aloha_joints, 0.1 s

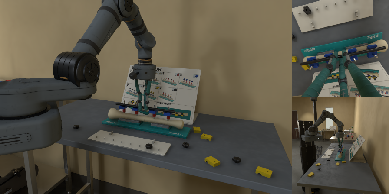R joints 2 -36 37 94 -15 57 -53, 545 221 960, 0 0 -100, -95 30 0, 17. Torso joints 799. Base. Camera 109 -679 1273, 43 87 -26, 90 -44 2
[0.030, -0.633, 0.650, 1.645, -0.264, 0.992, -0.930, 0.13, 0.799, 0.000, 0.000, 0.000]

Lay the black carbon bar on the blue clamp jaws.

[0.032, -0.636, 0.660, 1.651, -0.257, 0.972, -0.923, 0.07, 0.799, 0.000, 0.000, 0.000]
